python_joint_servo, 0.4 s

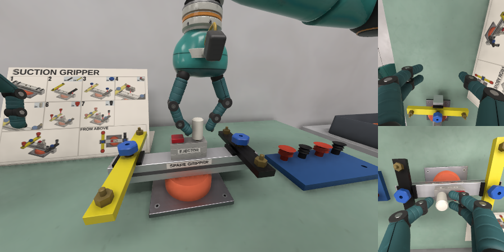R joints 83 59 -60 116 93 -96 -1, 396 -149 147, 0 0 -100, 24 97 0, 29, tips 0 -23 145, 12 23 147, -12 23 146. L joints 90 57 -67 95 -85 94 43, 484 173 157, 0 0 -100, 97 -25 0, 69, tips 0 44 145, 12 -43 147, -12 -43 147. Torso joints 482. Base. Head -24 20. Camera 193 -38 228, 86 -38 -34, -41 -91 0
right.servo_j([1.450, 1.022, -1.042, 2.022, 1.629, -1.684, -0.021])
right.gripper.move(0.029)
right.move_thumb(0.000, -0.023, 0.145)
right.move_index(0.012, 0.023, 0.147)
right.move_middle(-0.012, 0.023, 0.146)
left.servo_j([1.569, 0.987, -1.171, 1.663, -1.491, 1.640, 0.758])
left.gripper.move(0.069)
left.move_thumb(0.000, 0.044, 0.145)
left.move_index(0.012, -0.043, 0.147)
left.move_middle(-0.012, -0.043, 0.147)
torso.move(0.482)
base.move(0.000, 0.000, 0.000)
head.move(-0.420, 0.350)

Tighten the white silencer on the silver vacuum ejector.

right.servo_j([1.435, 1.006, -1.019, 2.009, 1.617, -1.711, -0.909])
right.move_index(0.012, 0.022, 0.147)
right.move_middle(-0.012, 0.022, 0.146)
left.gripper.move(0.070)
left.move_index(0.012, -0.043, 0.146)
left.move_middle(-0.012, -0.043, 0.146)
